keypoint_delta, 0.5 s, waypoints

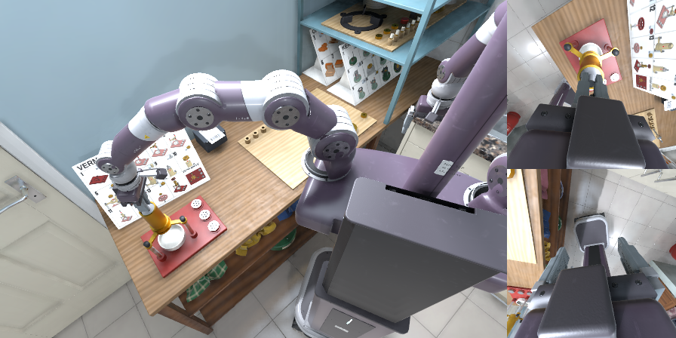R 475 683 624, 0 100 0, 91 0 -42, 94. L -414 670 404, -12 99 -1, -6 0 100, 13. Base. Camera 948, -9 79 60, 99 12 0

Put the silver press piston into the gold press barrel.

R500500500 L501508501500500492499500506 B500500500
